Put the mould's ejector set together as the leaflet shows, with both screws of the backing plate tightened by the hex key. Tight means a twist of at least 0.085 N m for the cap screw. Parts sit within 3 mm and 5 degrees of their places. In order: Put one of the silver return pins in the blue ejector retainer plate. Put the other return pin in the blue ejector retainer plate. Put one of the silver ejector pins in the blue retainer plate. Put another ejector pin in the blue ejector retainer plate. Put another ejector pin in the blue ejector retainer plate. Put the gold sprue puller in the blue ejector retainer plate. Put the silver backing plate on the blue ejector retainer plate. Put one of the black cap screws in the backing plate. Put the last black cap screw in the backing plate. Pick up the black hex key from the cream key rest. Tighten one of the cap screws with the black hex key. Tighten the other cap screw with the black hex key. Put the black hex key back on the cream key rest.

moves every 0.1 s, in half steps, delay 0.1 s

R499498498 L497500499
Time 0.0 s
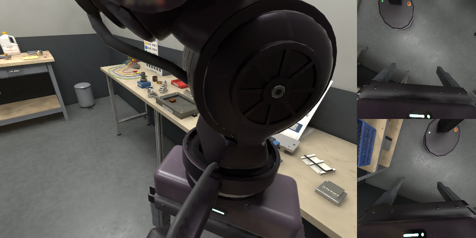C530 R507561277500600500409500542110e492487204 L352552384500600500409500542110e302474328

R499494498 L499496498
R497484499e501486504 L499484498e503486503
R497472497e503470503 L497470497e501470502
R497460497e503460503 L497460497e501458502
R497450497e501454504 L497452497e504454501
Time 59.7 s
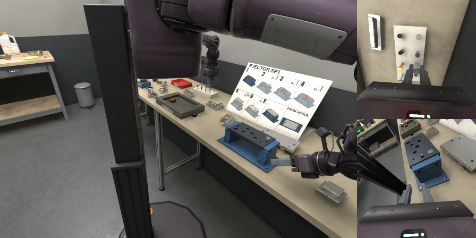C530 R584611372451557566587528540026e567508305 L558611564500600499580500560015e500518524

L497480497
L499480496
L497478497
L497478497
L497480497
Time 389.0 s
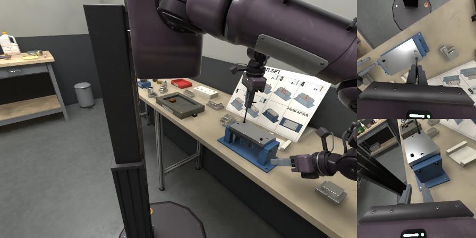C530 R584611371451557566587528541026e564516304 L571583421500600500498500600004e555487488

L498500501500536500500
L498500501500540500500
L496500501500564500500e502484493
L496500501500588500500
L496500501499598498500
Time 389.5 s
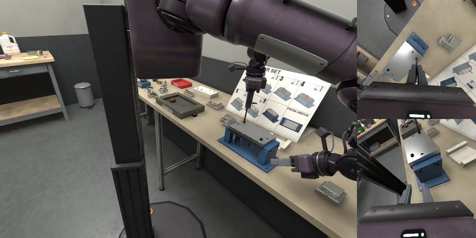C530 R584611371451557566587528541026e564516304 L571583421500600500538500593004e555485487

L496500501499600498500e502476487
L496500501500602500500
L496500499500602500500
L496500499500600500500e502476482
L496500499500600500500
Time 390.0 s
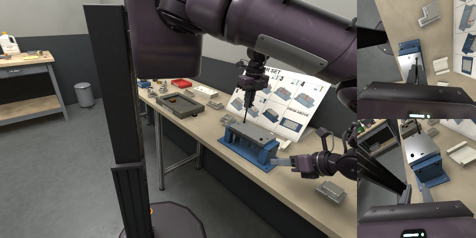C530 R584611371451557566587528541026e564516304 L571583421500600500598500522004e555479485

L494500502500600500500
L494500502499602498500
L494500502500602500500e499474485
L494500502500596500500
L496500501500572500500
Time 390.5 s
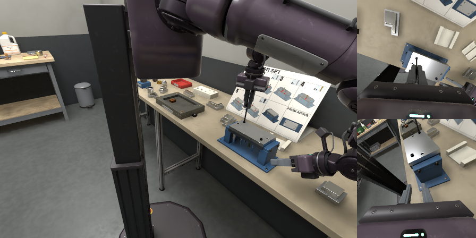C530 R584611371451557566587528541026e564516304 L571583421500600500573500432004e555472481

L498502501500554500500
L497500503500566500500e499482485
L497500503500588500500
L497500503500598500500
L499500503500600500500e496476478
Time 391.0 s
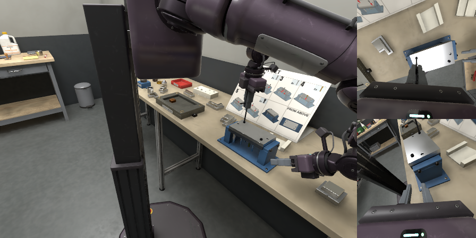C530 R584611371451557566587528541026e564516304 L570583421500600500510500400004e555466477

L499500503497600499500
L499500503497600499500e499494496
L497500503499602498500e500500500
L499500503500602500500e501504502
L499500503500602500500
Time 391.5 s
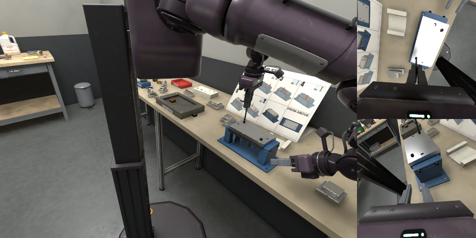C530 R584611371451557566587528541026e564516304 L571583422500600500424500435004e554462474

L498500501500602500500e503504501
L498500501500600500500e505514509
L499500503498594501500e503510508
L499500503498558501500
L497500503500520500500
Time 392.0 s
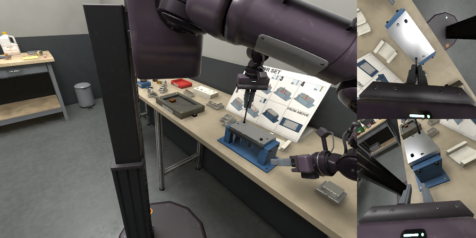C530 R584611371451557566587528541026e564516304 L571583422500600500403500524004e554462475

hold
hold
L498500501500522500500
L498500501500546500500e502504499
L498500501500554500500e504512505
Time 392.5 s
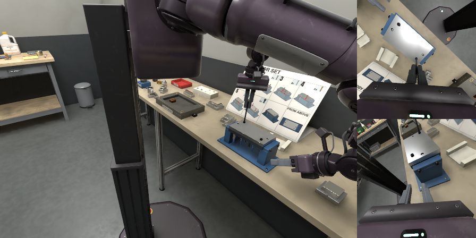C530 R584611371451557566587528541026e564516304 L571583422500600500408500539004e554462474

L498500501500550500500
L498500501500530500500
L498500501500510500500
hold
hold
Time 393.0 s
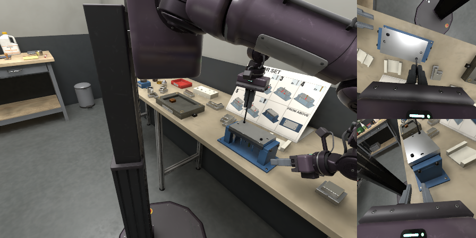C530 R584611371451557566587528541026e564516304 L571583421500600500427500568004e554462474

L497500503498524501500
L499500503500546500500
L498500501500554500500
L498500501500550500500
L496500501500530500500
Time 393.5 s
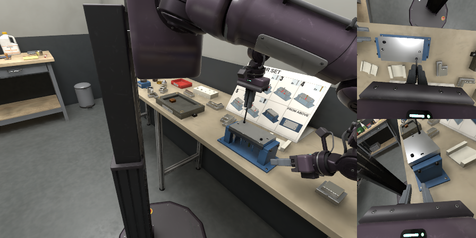C530 R584611371451557566587528541026e564516304 L572583421500600500448500586004e554460472

L496500501500510500500
hold
hold
L496500501500522500500
L498500501500546500500
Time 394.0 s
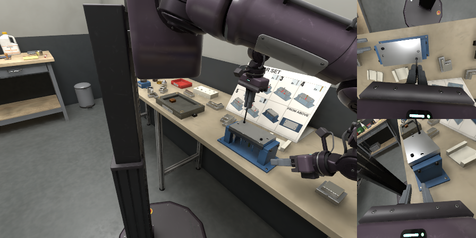C530 R584611371451557566587528541026e564516304 L572583421500600500461500592004e553459471

L498500501500552500500e495482474
L497500499499550498500e484452431
L498500501499530498500e482454432
L499500503500510500500
L499500503
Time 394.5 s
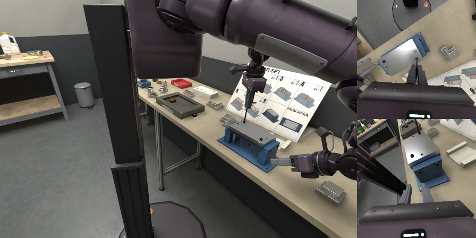C530 R584611371451557566587528541026e564516304 L571583421500600500500500600004e550451460

hold
hold
L497498503499496498500
L498496501
L498492501500496500500
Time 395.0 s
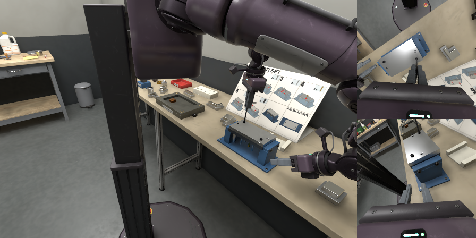C530 R584611371451557566587528541026e564516304 L571583421500600499500501600004e550450460

L498490501500494500500
hold
L497498503500492500500
L498498505500458500500
L497498503500420500500
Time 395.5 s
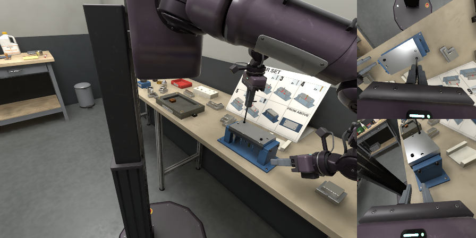C530 R584611371451557566587528541026e564516304 L572582421500600500495500600004e550450461

L497500503500404500500e520550561
L497500503500402500500e520560569
L498500505500400500500
L497498503500402500500
L496498499500402500500
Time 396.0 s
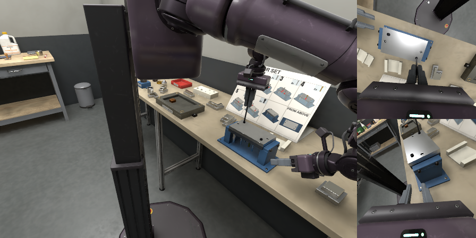C530 R584611372451557566587528541026e564516304 L572582422500600500420500560004e553460474

L496500499500402500500
L496500501500400500500
L496500501500400500500
L496500501500400500500e505524509
L496500501500400500500
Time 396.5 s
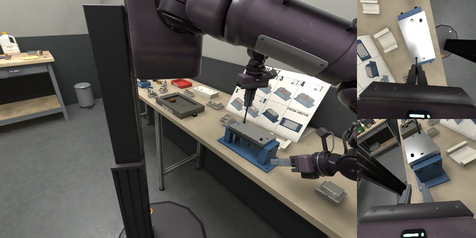C530 R584611371451557566587528541026e564516304 L571582422500600499404500471004e554468480

L496498499500402500500
L496498499500402500500
L496498501500400500500
L498500501500400500500e503522508
L498500501500402500500
